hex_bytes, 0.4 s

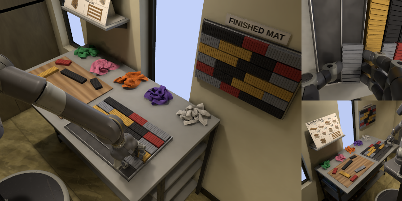R -82 917 647, 20 95 23, 62 -31 72, 39, tips 0 -32 175, 30 31 178, 0 31 178, -30 31 178. Base. Camera 955, 0 66 75, 100 -1 0

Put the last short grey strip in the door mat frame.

7FF7FA8127FD80B7FFB388006F88448008AE8238008B38238008B2823800800800
